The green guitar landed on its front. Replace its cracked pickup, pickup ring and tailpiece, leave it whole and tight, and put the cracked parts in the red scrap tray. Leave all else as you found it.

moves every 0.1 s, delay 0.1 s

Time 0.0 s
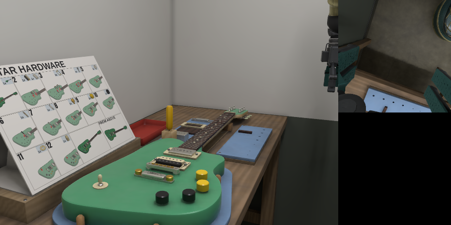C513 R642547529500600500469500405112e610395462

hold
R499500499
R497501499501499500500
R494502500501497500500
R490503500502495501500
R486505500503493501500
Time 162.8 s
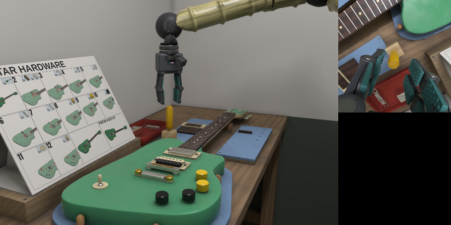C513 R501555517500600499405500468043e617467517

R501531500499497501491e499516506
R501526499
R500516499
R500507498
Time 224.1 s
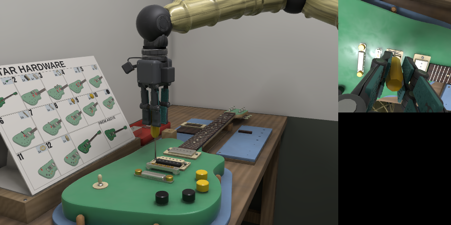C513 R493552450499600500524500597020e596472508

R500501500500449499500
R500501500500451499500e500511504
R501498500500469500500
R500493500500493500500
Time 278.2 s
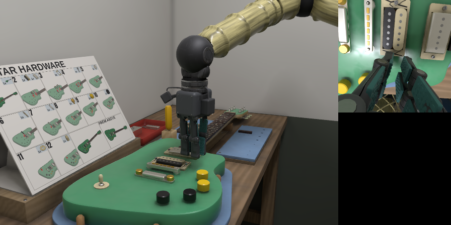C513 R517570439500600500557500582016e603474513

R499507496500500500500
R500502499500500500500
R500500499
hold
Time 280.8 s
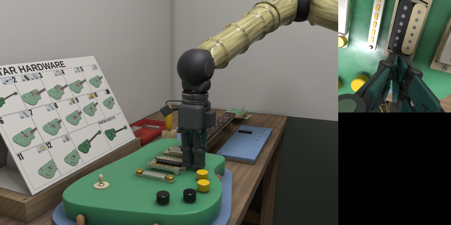C513 R518576439500600499537501593005e603477514

R500499504500483500500
R500497503500489500500e502503502
R499497502501495500500
hold
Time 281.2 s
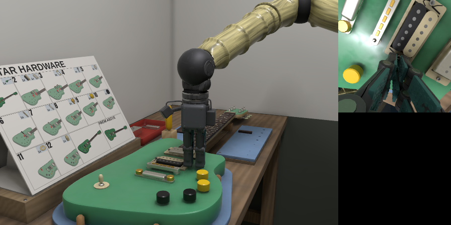C513 R518576440500600499519501598005e603478515

hold
R499499501
R499501501500500501514
R499501501500500500509
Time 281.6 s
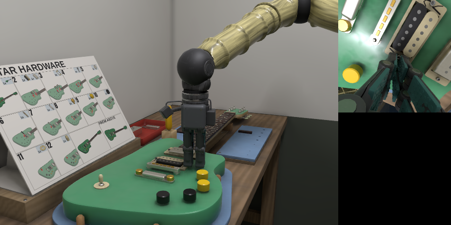C513 R518576440500600499519501598006e603478515

hold
hold
R499501500501503500500
R498501497501520500500e497498498
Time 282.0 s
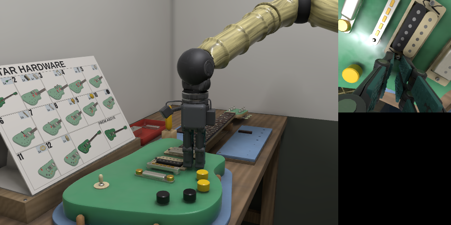C513 R518576440500600499520501598014e603478515

R497501494500539500500
R496501492500548500500e492492493
R495501492500549500485e490493492
R495501496500535500500e493495494
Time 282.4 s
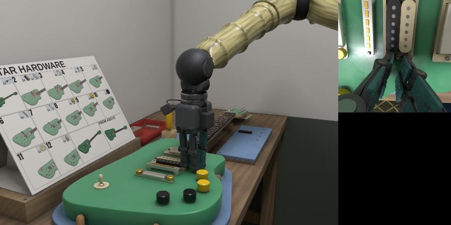C513 R517576437500600500576500566014e600475512

R495501501500515500500
hold
R498501503
R500501505500485500500
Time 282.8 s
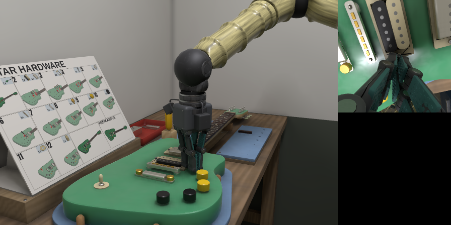C513 R516576436500600499584500555005e599474511

R503501508500464501500e508507507
R504501509501455501500e509510509
R503500510501456501500e508509507
R500499508501466500500e506506505
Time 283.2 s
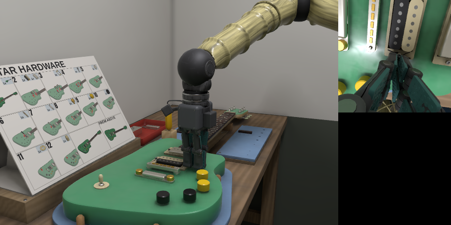C513 R518576439500600499539501592005e603478514

R499497505501478500500e503502502
R498497503501488501500
hold
R497497501
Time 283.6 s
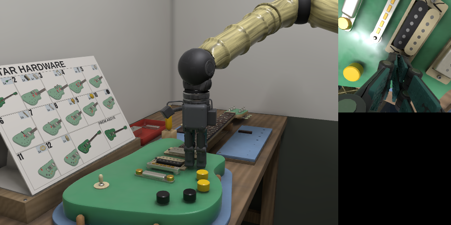C513 R519576440501600499519501598005e604479515

hold
hold
R497498501
R497500501500500501514
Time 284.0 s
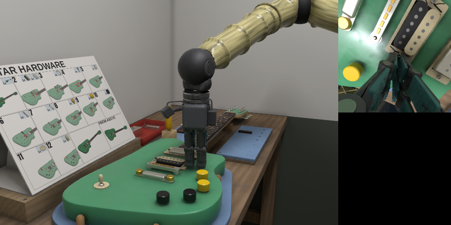C513 R519576440501600499519501598005e603479515

R497501501500500501509
R498501500
hold
hold
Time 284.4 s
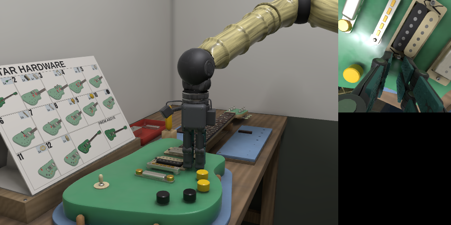C513 R518576440500600499519501598020e603478515

hold
hold
R499501498500513500500
R497501495500533500500e494495495
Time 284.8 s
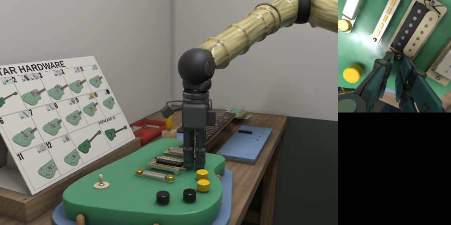C513 R518576440500600499527501596015e603478515

R496501492500546500500e491494493
R494501492500550500500e490492492
R494501494500541499485e491493493
R495501499500521500500
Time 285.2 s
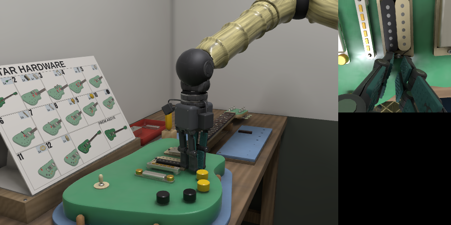C513 R516576436500600500581500559013e599475511

hold
hold
R499500505500490500500
R502500508500470500500
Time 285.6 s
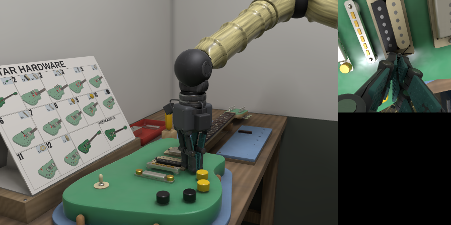C513 R516576436500600499581500559005e599475511

R503500510500457501500e509510508
R502500511501455501500e510510509
R500499510501461501500e508505506
R498497508501474501500e506502504
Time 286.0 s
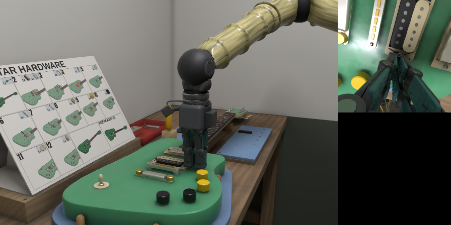C513 R519576439501600499531501595005e603478514

R497496505501486501500e503501502
hold
R497496502501498502500
hold
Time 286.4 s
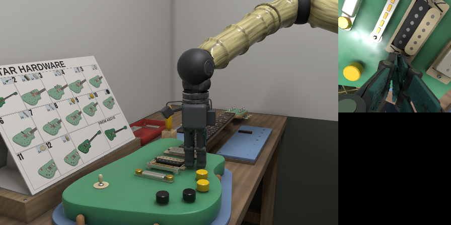C513 R519576440501600499519501598005e603479515

hold
R497498501
R497500501501500502514
R497501501501500501509
hold
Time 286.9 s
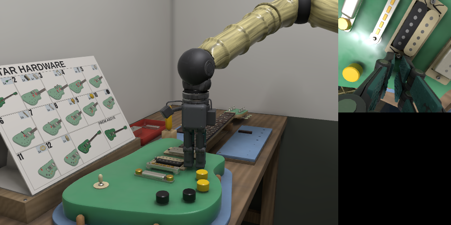C513 R518576440500600500519500598019e603478515

hold
R500501500500503500500
R499501497500521500500
R498501493500540500500e494495495
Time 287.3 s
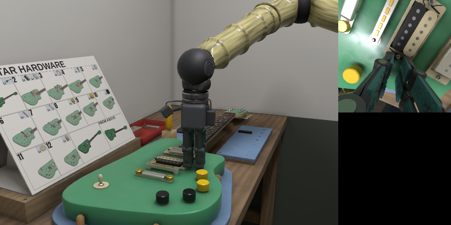C513 R518576440500600500532500595015e603477514

R496501491500548500500e492494494
R494500492500549500485e490493492
R495500495500533500500
R496500500500513500500
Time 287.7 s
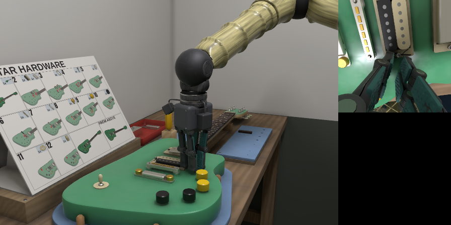C513 R516576436500600500582500557006e599475511

hold
R499500503500499501500
R501500505500483501500
R504501508500463500500e508507507
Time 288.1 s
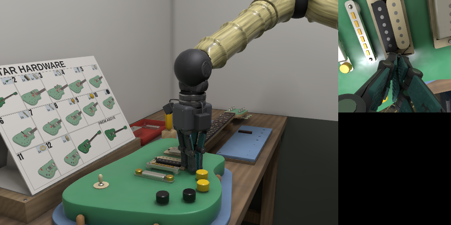C513 R516576437500600499578501563005e600475512

R504501510501454500500e509511509
R502500510501456500500
R501499508500467500500
R500497506501479501500
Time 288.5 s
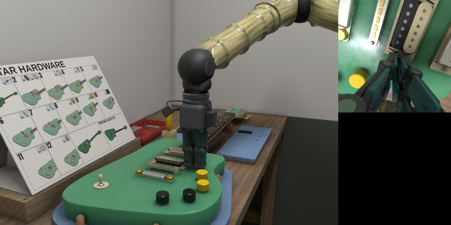C513 R518576440500600499528501596005e603478515

R499496504501489501500
hold
hold
R499498501
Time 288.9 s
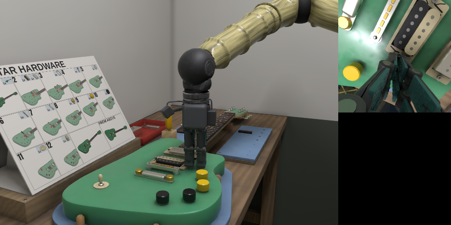C513 R518576440501600499519501598005e604478515

R499500500501500501514
R499500500501500501509
hold
hold
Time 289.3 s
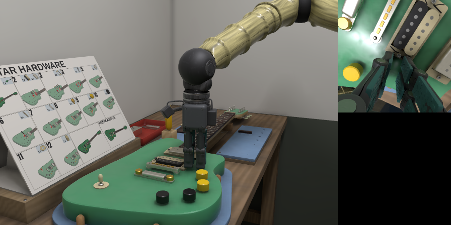C513 R518576440500600500519500598015e604478515

R499500500500503500500
R498500496500521500500e496501498
R496500493500540500500e493497495
R495500491500548500500e491493493
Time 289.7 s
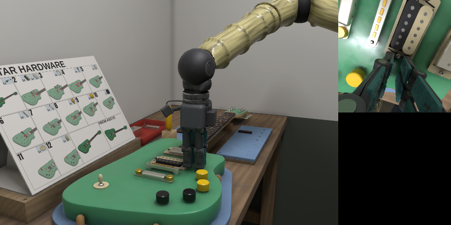C513 R517576439500600500548500587015e602477514

R494500492500548500485e490492492
R496500495500533500500
R498500499500514500500
hold
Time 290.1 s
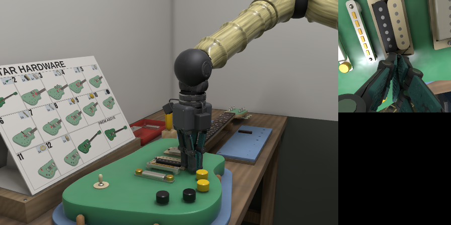C513 R516576436500600500584500555005e599474511

R500500501500499500500
R503500503500483500500
R505500506500463500500e508508507
R505500508500454500500e510510509
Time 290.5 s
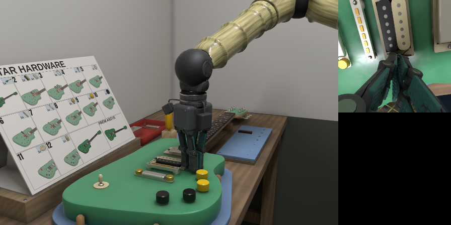C513 R517576437500600500566500575005e601476513

R503500509500456500500e508508507
R501498507500467500500e506505505
R499496505501479500500e504502503
R499495503501489500500
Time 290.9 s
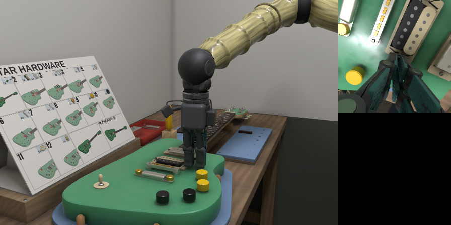C513 R518576440501600499522501597005e603479515

hold
hold
R498498501
R498500500501500502514
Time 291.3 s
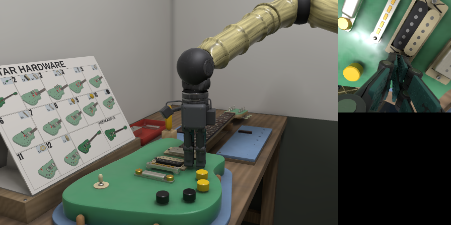C513 R518576440501600499519501598005e603479515

R498500501501500502509
hold
R500500500500499500500
R500500499500503500500
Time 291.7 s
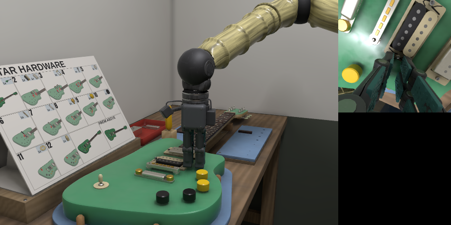C513 R518576441500600500519500598015e603479515

R499500496500520500500
R498500492500538500500e493494494
R496500491500547500500e491495493
R494500493500549500485e492493493
